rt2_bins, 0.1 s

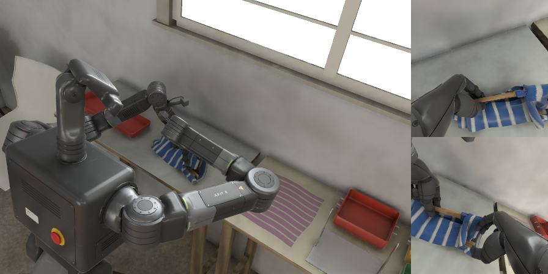R 467 -73 862, 0 10 -100, 95 -30 -3, 37, tips 15 21 124, 24 72 125, 6 73 125, -10 41 66, -21 39 60. L 531 58 815, -40 -35 -85, -89 -9 45, 0, tips 14 -40 124, 24 -49 125, 6 -53 125, -10 -43 56, -22 -42 51. Base. Camera -319 -608 1757, 65 41 -64, 58 -81 7

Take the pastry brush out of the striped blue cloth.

0 128 128 128 128 128 128 177 128 128 128 128 127 128 128 127 128 128 128 128 128 128 128 128 128 128 128 128 128 255 128 128 128 128 128 128 128 128 128 128 128 128 128 128 128 128 128 128
